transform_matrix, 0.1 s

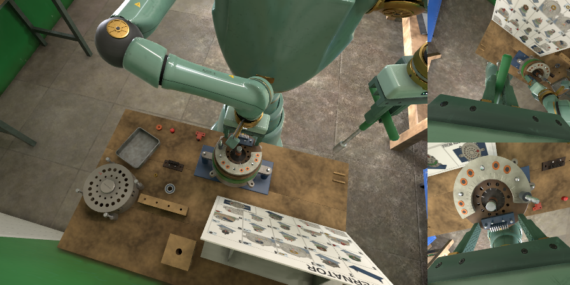R 355 -22 926, 0 0 -100, 1 -100 0, 82. L 359 220 1172, 0 0 -100, 34 -94 0, 14. Base. Camera 675 -20 1574, -40 -11 -91, -28 96 0
right matrix: 1.000 0.008 -0.003 0.355 0.008 -1.000 -0.001 -0.022 -0.003 0.001 -1.000 0.926; gripper: 0.082
left matrix: 0.939 0.343 0.003 0.359 0.343 -0.939 0.000 0.220 0.003 0.001 -1.000 1.172; gripper: 0.014
base: 0.000 0.000 0.000

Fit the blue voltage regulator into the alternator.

right matrix: 1.000 0.008 -0.004 0.355 0.008 -1.000 -0.001 -0.022 -0.004 0.001 -1.000 0.953
left matrix: 0.939 0.343 0.003 0.359 0.343 -0.939 0.000 0.219 0.003 0.001 -1.000 1.172; gripper: 0.000
